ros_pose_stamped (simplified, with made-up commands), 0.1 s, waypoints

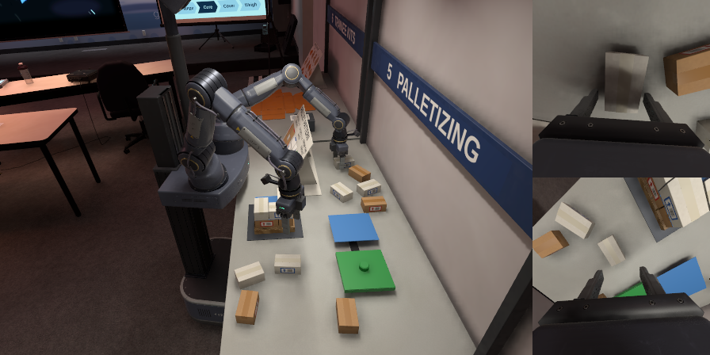R 427 -393 191, 0 0 -100, 33 95 0, 66. L 591 249 25, 0 0 -100, 32 -95 0, 82. Base. Camera 530 -1178 919, -18 80 -57, 98 17 -7
right_pose: {position: {x: 0.4271, y: -0.3931, z: 0.1910}, orientation: {x: 0.166, y: 0.986, z: 0.002, w: 0.002}}
right_gripper: {position: 0.0658}
left_pose: {position: {x: 0.5910, y: 0.2490, z: 0.0253}, orientation: {x: -0.986, y: -0.165, z: 0.001, w: 0.000}}
left_gripper: {position: 0.0818}
base: {forward: 0.0000, left: 0.0000, turn_left: 0.000}

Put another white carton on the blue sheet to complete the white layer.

right_pose: {position: {x: 0.4268, y: -0.3928, z: 0.1908}, orientation: {x: 0.165, y: 0.986, z: -0.001, w: 0.008}}
left_pose: {position: {x: 0.5914, y: 0.2485, z: 0.0266}, orientation: {x: -0.985, y: -0.171, z: 0.001, w: 0.000}}
left_gripper: {position: 0.0438}
base: {forward: 0.0000, left: 0.0004, turn_left: 0.000}
